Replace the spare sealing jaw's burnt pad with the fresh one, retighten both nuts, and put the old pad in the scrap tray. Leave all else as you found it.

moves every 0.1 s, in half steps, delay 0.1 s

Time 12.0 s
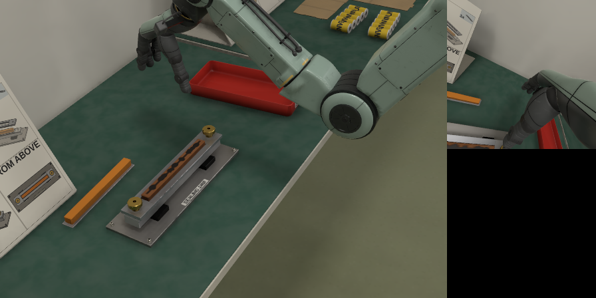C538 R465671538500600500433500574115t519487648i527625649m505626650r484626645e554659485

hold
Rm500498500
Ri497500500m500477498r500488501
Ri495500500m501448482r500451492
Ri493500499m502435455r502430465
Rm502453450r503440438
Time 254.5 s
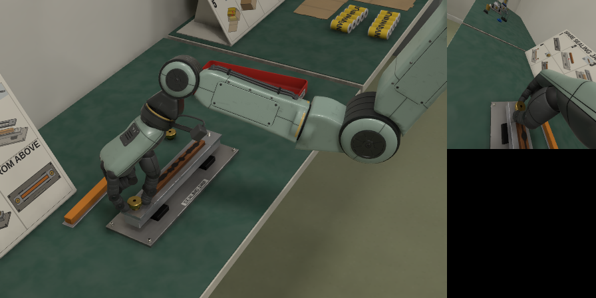C538 R452705477500600500409500459010t520536648i521577650m508554576r487552567e559662472

Rt500499500i500501500
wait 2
Rt500499500i499500500
Rt499497500i499502500
Rt499492500i499507500m500499503r500499503
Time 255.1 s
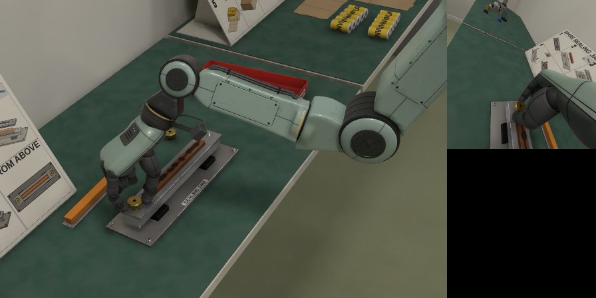C538 R452705478500600500409500459014t520534649i520580650m508554576r487552567e559662472

Ri499508500m500499508r500499506
Ri500504500m500498509r500499506
Rt499496500m500499508r500499507
Rm499500506r500499506
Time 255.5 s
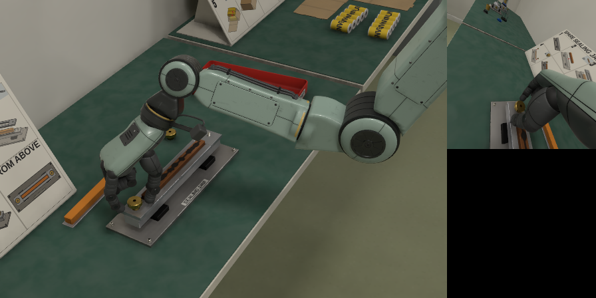C538 R452705478500600500409500459023t520528648i520587650m508552584r487551573e559662472

Ri500499500m500500503r500498505
R500500500500508500500m500501502
R500498500500516500500
R500498500500526500500r500500501
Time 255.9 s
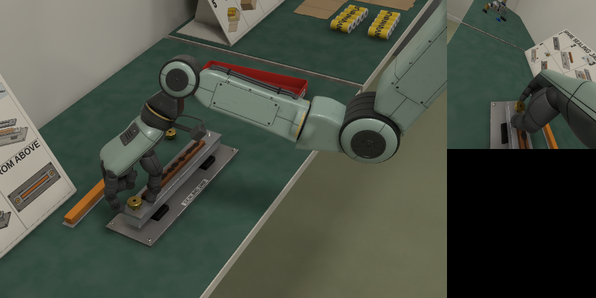C538 R452705478500600500407500463024t520526648i520586650m508552588r487549579e560663471

R500500500500536500500t500501500m500500501
R500500500500544500500
R502500498500552500500
R500500500502556500500
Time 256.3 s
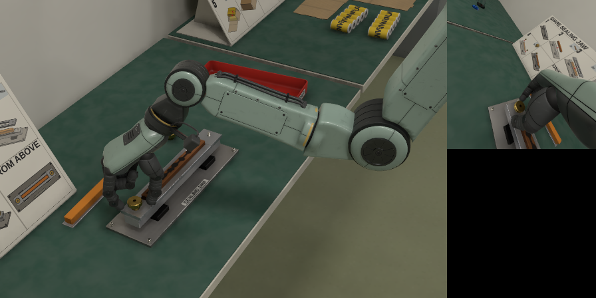C538 R452705478501600499400501492024t520526648i520586650m508552589r487549580e564665467

R500500498502558500500
R500498498502558500500
R500498500502556500500
R500500500502556500500
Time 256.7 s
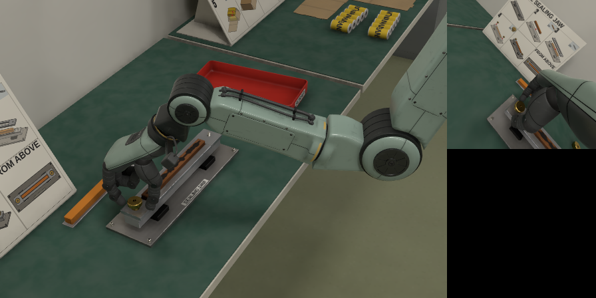C538 R452705477500600500407500536024t520526648i520586650m508552589r487549580e565666463

R498500500502558500500
R498498500502558498500
R500500498500556498500
R500500498500556498500
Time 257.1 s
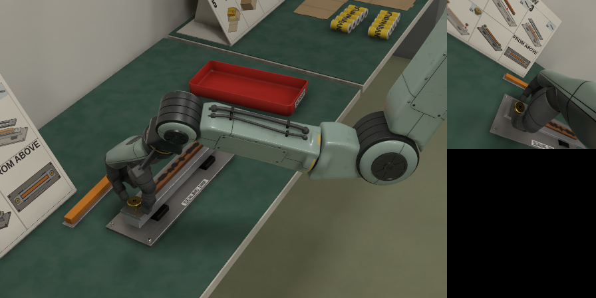C538 R452704477500600500431500572024t520526648i520586650m508552589r487549580e560664459

R500502500502558498500
R498500502502558498500
R500500500500556498500
R500500500500550498500
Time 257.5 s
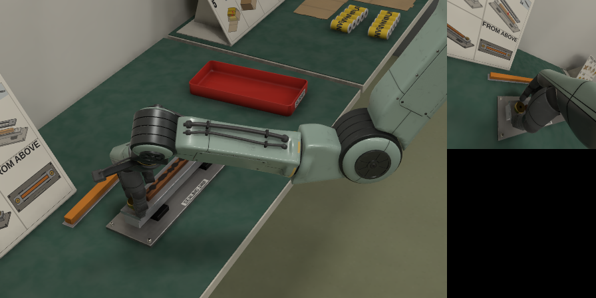C538 R452705478500600500469500595024t520527648i520586650m508552589r487549580e550658456

R500500498500540498500
R500500500500530498500
R500500500500522500500
R500500500500512500500
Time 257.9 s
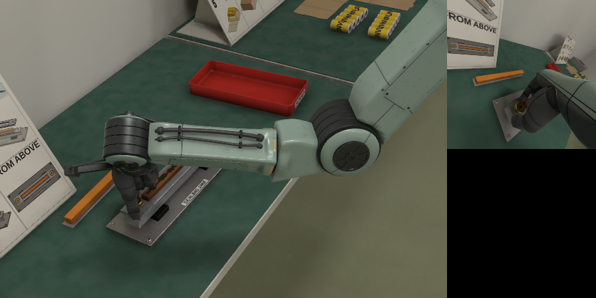C538 R452705478500600500497500600024t520527648i520586650m508552589r487549580e543653454

hold
hold
hold
Rt500502500i500497500
R500498498t500503500
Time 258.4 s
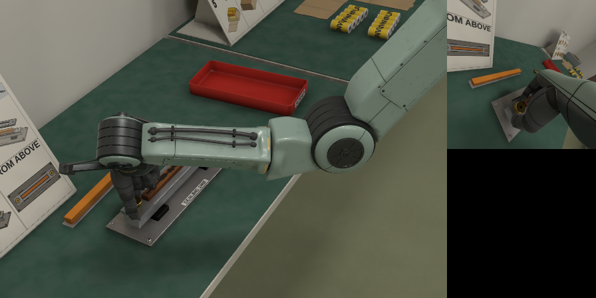C538 R452705478501600500500500600023t520527648i520586650m508552589r487549580e542652454

Rt500507499i500492499m500500497r500500497
Rt501513497i502488497m500499496r500500496
Rt501515497i502486497
Rt499495501i499504501m499500503r500500502
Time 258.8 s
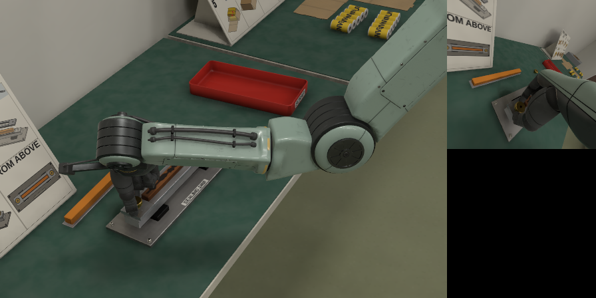C538 R452705477501600500500500600010t520535647i521577649m508551586r487549576e542652454

Rt500499501i500500501m499501503
Rt501505499i501494499m500501499r500500499
Rt501514497i502486497m500500496r500500496
Rt501513497i502487497
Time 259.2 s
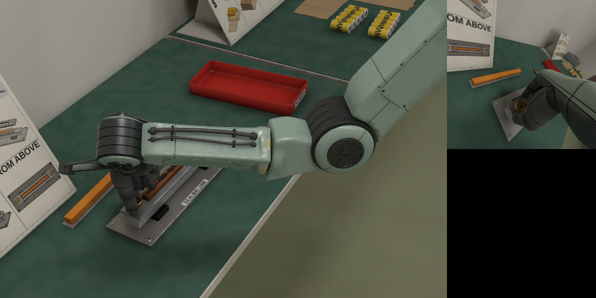C538 R452705477501600500500500600011t520535648i521576649m508552586r487549576e542652454

R500498500500498500500t501513497m500500496r500500497
R500498500500494500500t501513497i501487496m500500496r500500497
R500498500500490500500i501487496m500500496r500500497
R500498500500486500500t501513497m500500496r500501497
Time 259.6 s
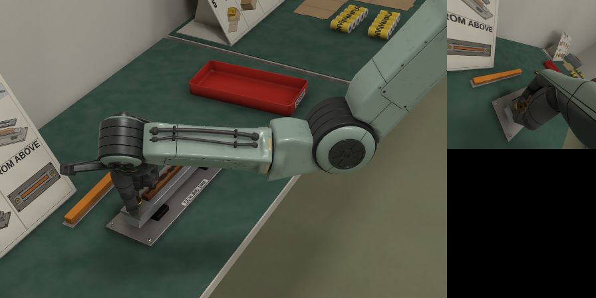C538 R452705477501600500496500600010t520535648i521576649m508552581r487549572e543653454

R500498500500480500500m500500496r500501497
R500500500500474500500
R500500500500472502500m500501498r500501498
R500500500500468502500
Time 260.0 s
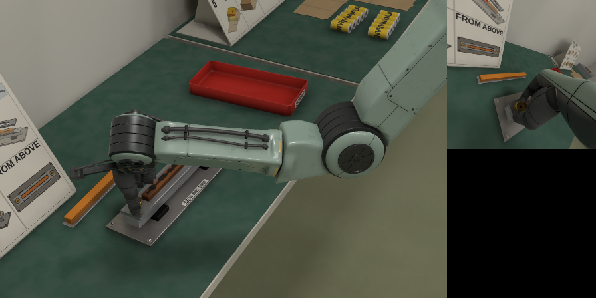C538 R452705477501600500478500598010t520535648i521576649m508552577r487550569e548657455

R500500500500466500500
R500500500500468500500m500501499r500501499
R500500500500468500500
R502500500500466500500
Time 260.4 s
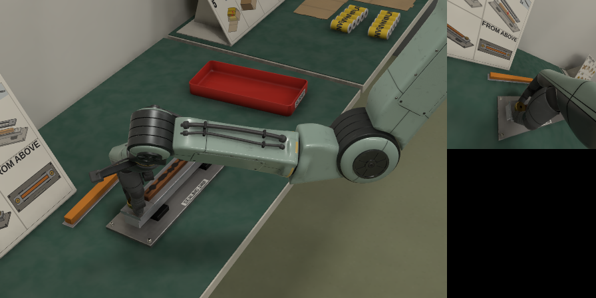C538 R452705477501600500454500589011t520535648i521576649m508554576r487551568e554661457

R502500500500466502500
R500500500498468502500
R500500500498468500500
R502500500500466500500
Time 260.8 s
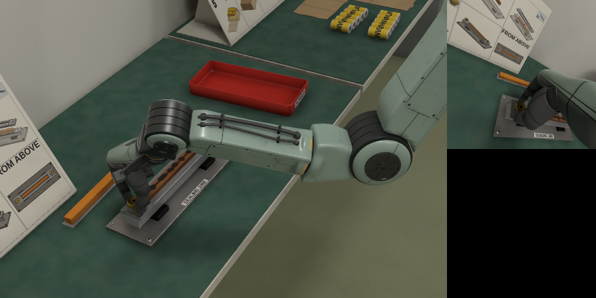C538 R452704477501600500433501574011t520535648i521576649m508554576r487551568e560664459

R502500500500466502500
R500500500500468500500
R500500500500468500500
R502500500498466500500
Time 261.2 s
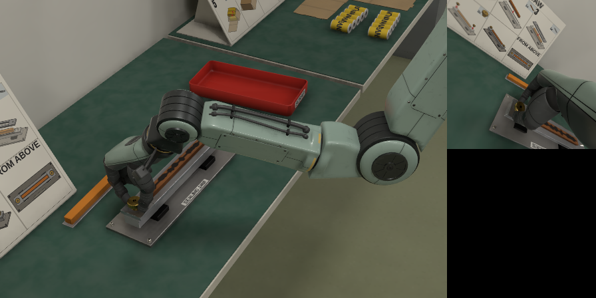C538 R452704477501600501416500554011t520535648i521576649m508554576r487551568e564665461

R502500500498466500500
R502500500500468502500
R502498500500468502500
R502500500498466500500
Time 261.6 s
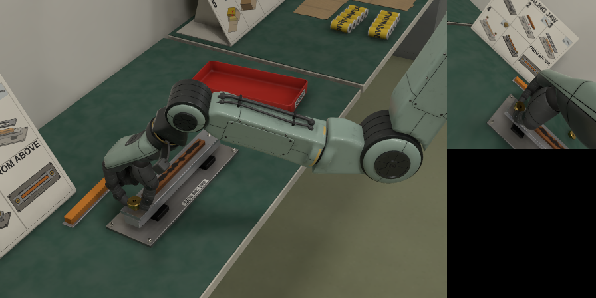C538 R452704477500600501405500531010t520536648i521577650m508554576r487551568e566666463

R500500500498466500500
R500500500500468500500t499512497i502486496
R500500500500468500500
R500498500498466500500
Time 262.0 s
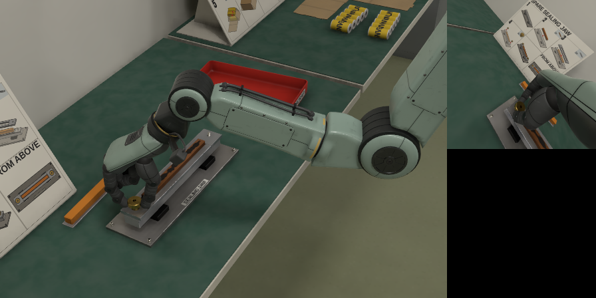C538 R452704477500600501400500506010t520536648i521576650m508554576r487551568e565666466

R500498502498466500500
R500500502500468500500
R502500502500468500500
R502500500498470500500
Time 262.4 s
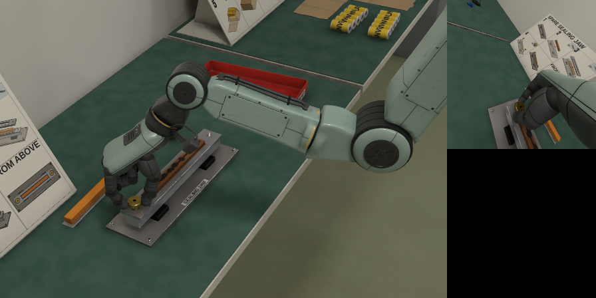C538 R452704477500600501402500480010t519536648i521576650m508554576r487551568e563664469

R500500500498474498500
R500500502500478498500
R500500502500482500500
R500500500500486500500
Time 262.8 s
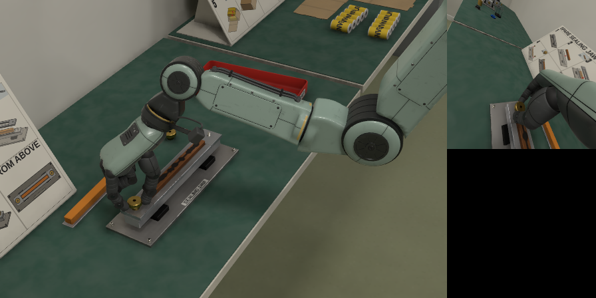C538 R452704477500600500407500463011t519536648i521576650m508554576r487551568e560663471

R500500500500492500500
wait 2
Rt500507498i501492498
Rt500501500i500499500
Rt500499500i500501500
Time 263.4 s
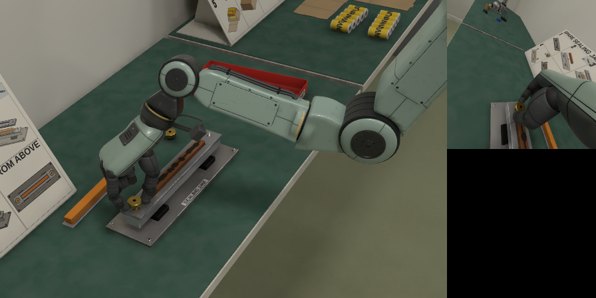C538 R452704477500600500408500460013t520534649i521578650m508554576r487551568e559662472

hold
Rt500499500i500501500
Rt500499500
Rt500495500i499504500
Rt500493500i499507500m500499506r500498505
Rm500499505r500497508
Rt500497500m500500507r500497508
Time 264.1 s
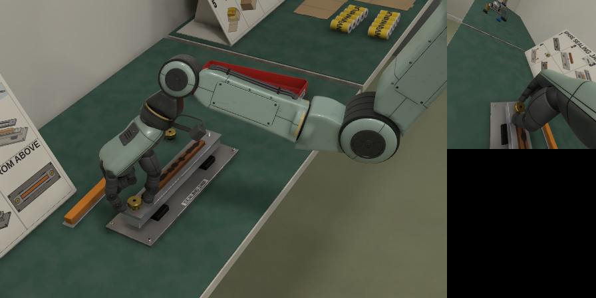C538 R452704477500600500408500460022t519527649i520584650m508553580r487549572e559662472

Rm500500503r500499507
Rm500500503
R500500500500502500500m500500503
R502500500500510500500
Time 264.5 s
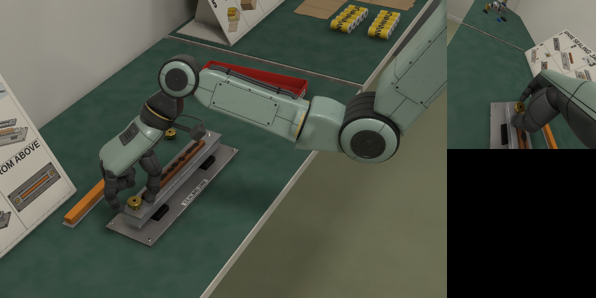C538 R452704477500600500408500460024t519526649i520586650m508553584r487548579e559662472

R502500500500522500500m500500503r500500501
R502500500500530500500m500500503
R500498500500540500500
R500498498500550500500m500500502
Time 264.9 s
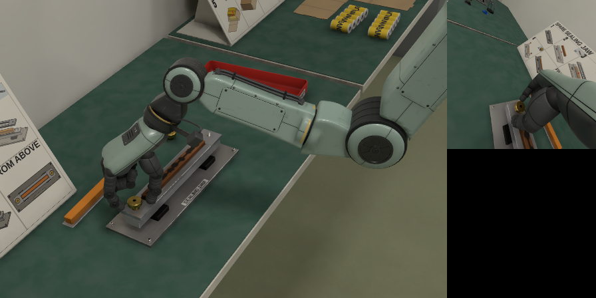C538 R452704477501600500402501482024t519526649i520586650m508553588r487548580e563664469

R500498498502554500500m500500502
R498498498502556500500
R500500500500558500500
R500500500502558500500
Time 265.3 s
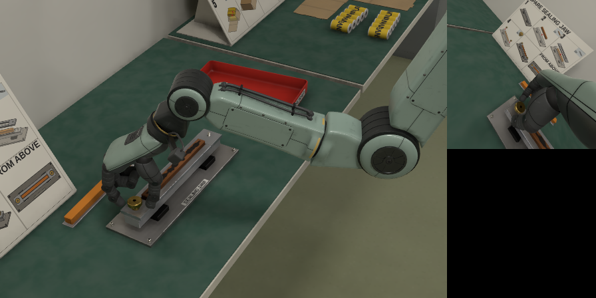C538 R452704477501600499403501525024t519526649i520586650m508552589r487548580e565666464

R500500500502556500500
R500500500502556500500
R500500500502558500500
R498500498502558498500
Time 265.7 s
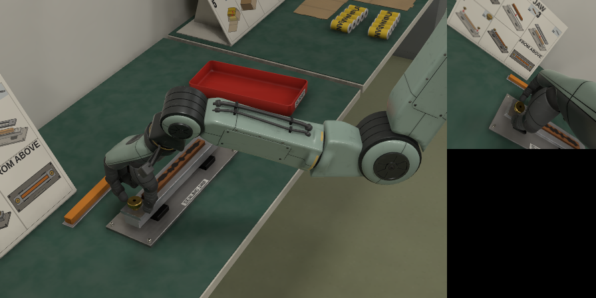C538 R452704477500600500424500564024t519526649i520586650m508552589r487548580e563665460

R500500498500556498500
R498500500500556500500
R500502500502558498500
R500500500502558498500
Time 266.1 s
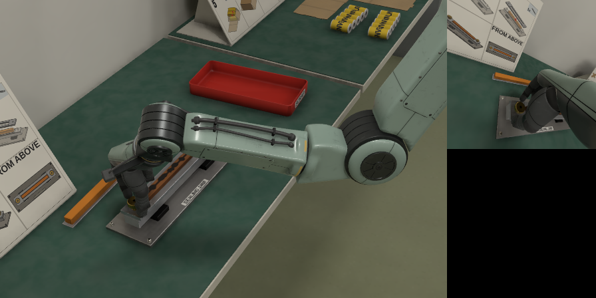C538 R452704477500600500458500591024t519526649i520586650m508552589r487548580e554661457

R500500500500552498500
R500500500500544498500
R500500500500536498500
R500500500500528498500
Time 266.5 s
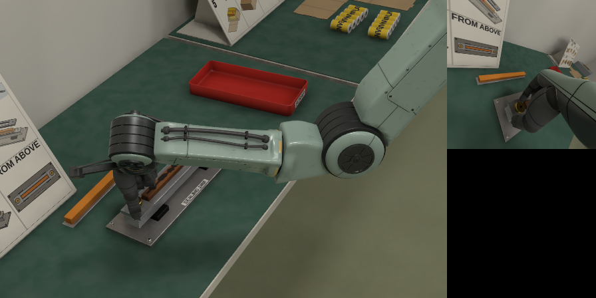C538 R452705477500600500492500600024t519526649i520586650m508552589r487548580e544654454

R502500500500518498500
hold
hold
hold
Rt500503500i500497500
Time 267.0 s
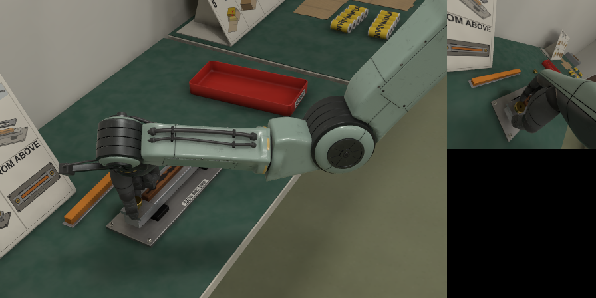C538 R452704477501600500500500600024t519527649i520586650m508552589r487548580e542652454

R500502500500500502500r500500499
Rt501508499i501492499m500500497r500500497
Rt501513497i502488497m500499496r500500496
Rt500499500i500500501m500500501r500500501
Rt499496501i499504501
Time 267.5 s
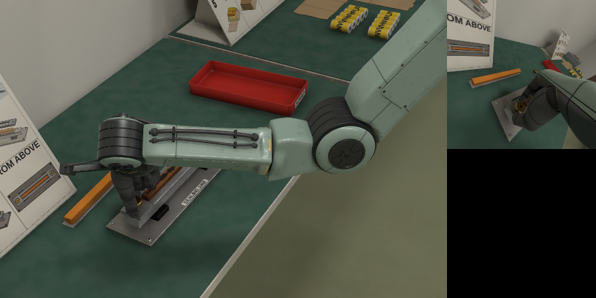C538 R452705477500600500500500600011t520535647i521578649m508552586r487548577e542653454

Rt500501500i500498500m500501502r500500502
Rt501511498i502489497m500500497r500500497
Rt501515496i502485496
Rt499498501i499502501m499500501r500500501
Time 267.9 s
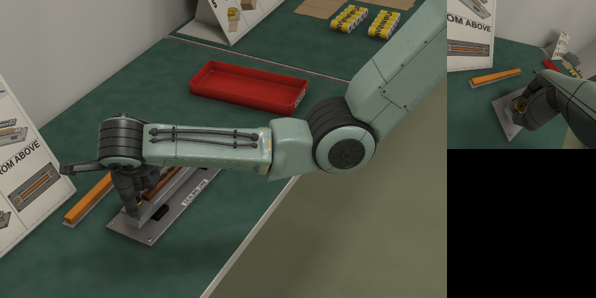C538 R452705477500600500500500600011t520535648i521577649m508552587r487548577e542653454

Rt500503500i500497500m500500501r500500501
Rt500509498i501491498m500500497r500501498
R500500502500498500500t501513496i502487496r500500496
R500500502500494500500t501514496i502486496m500500496
R500500502500490500500m500500496r500500497
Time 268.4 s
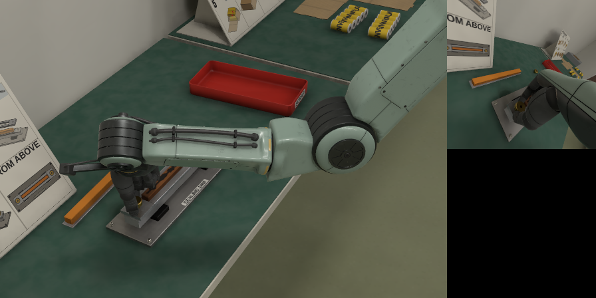C538 R452705477500600500499500600010t520535648i521576649m508552584r487548575e543653454

R500500500500484500500m500500496r500500497
R500500500500480500500m500500496r500501497
R500500500500476500500m500500496r500501497
R500500500500472500500
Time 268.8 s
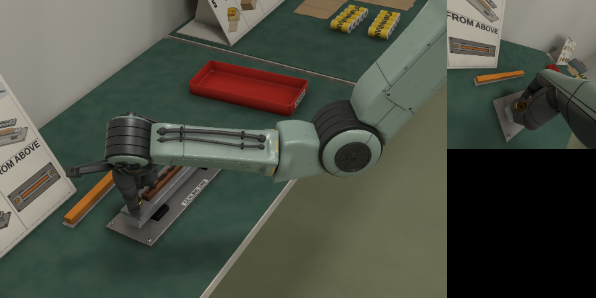C538 R452705477500600500486500599010t520535648i521576649m508552579r487549571e547656455

R500500500500468500500m500501497r500501497
R500500500500466500500
R502500500500466502500
R500500500500466502500m500501499r500502499
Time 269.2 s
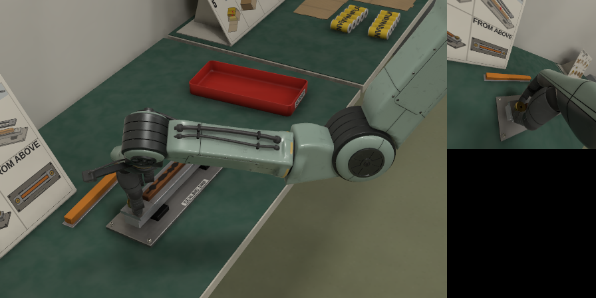C538 R452705477501600500462500593011t520535648i521576649m508553576r487550568e554660456

R500500500498468500500
R502500502498468500500
R502500500500466502500
R502500500500466502500
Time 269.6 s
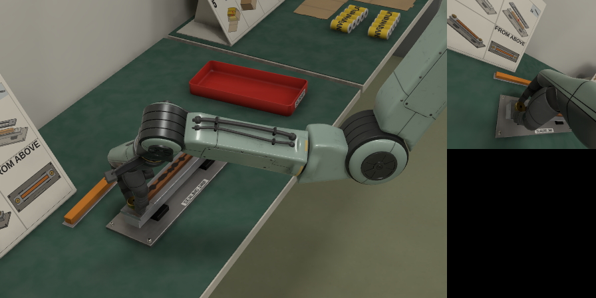C538 R452705477500600500440500580011t520535648i521576649m508554575r487552567e559663459

R500498500500468500500
R500500500500468500500
R500500500500466500500
R502498500498466500500
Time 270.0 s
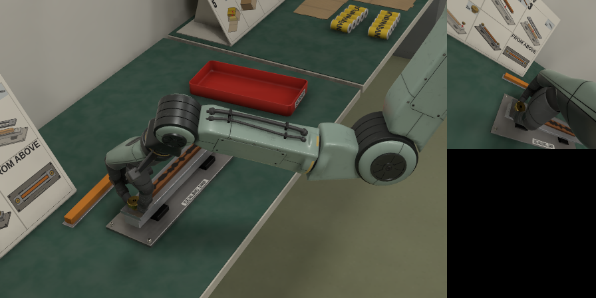C538 R452705477500600500422500562011t520535648i521576649m508554575r487552567e563665461

R502500500498468500500
R500500500500468502500
R500498500500466502500
R500498502500466500500
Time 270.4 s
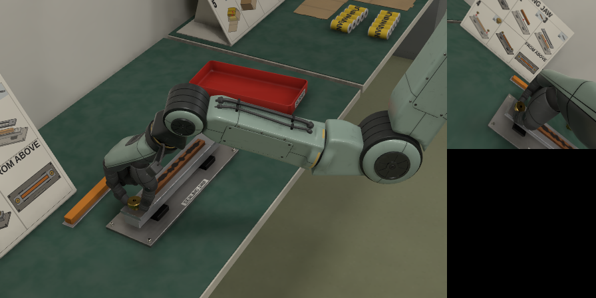C538 R452705477500600501408500540011t520536648i521576649m508554575r487552567e566666463

R500500500498468500500
R500500500498468500500
R502498500500466500500
R502500500500466500500
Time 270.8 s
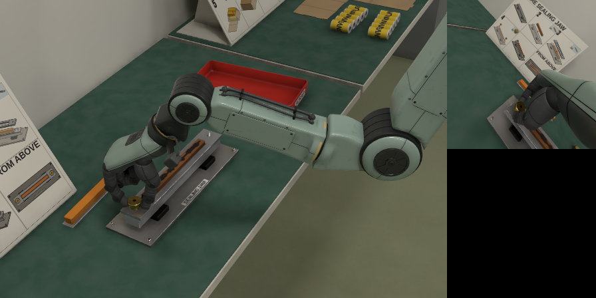C538 R452705477500600500401500515011t520536648i521577649m508554575r487552567e566666466

R500500500500468500500
R500500500498468500500
R500500500498466500500
R500500500500468500500
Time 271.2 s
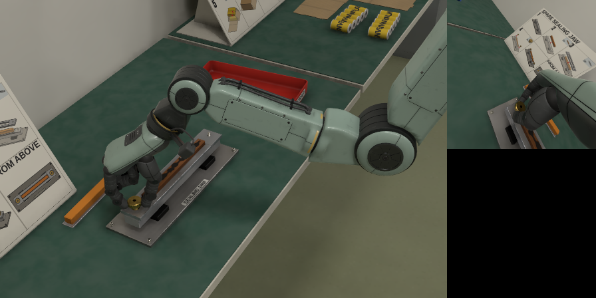C538 R452705477500600500401500490011t520536648i521577649m508554575r487552567e564665468

R500500500500470500500
R500500500498474500500
R500500500498478498500
R500500500500482498500
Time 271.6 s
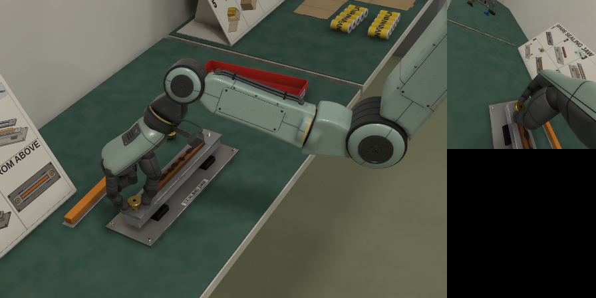C538 R452705477500600500405500468011t520536648i521577649m508554575r487552567e560663471

R500500500500486500500
R502500500500492500500
R500500500500496500500
hold
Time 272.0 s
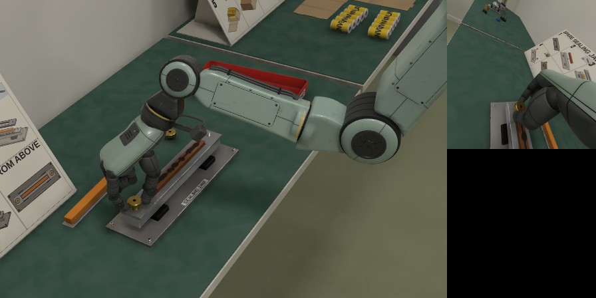C538 R452705477500600500409500460011t520536648i521577649m508554575r487552567e559662472

hold
Rt500507498i501493498
Rt500501500i500499500
Rt500499500i500501500
hold
Rt500499500i500501500
Ri500501500
Rt500496500i499504500
Rt500493500i499506500m500499506r500498505
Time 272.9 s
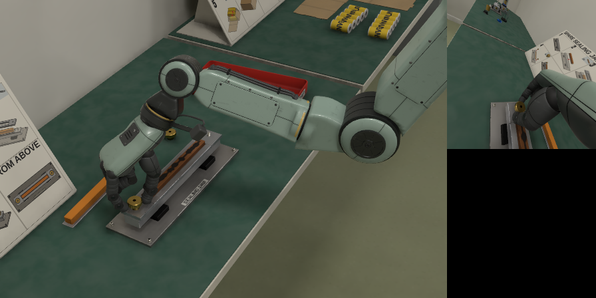C538 R452705477500600500409500459014t520533648i520579650m508554575r487552567e559662472

Rm500497509r500497508
Rm500499510r500497508
Ri500501500m499500507r500499506
Ri500501500m500500503r500500505
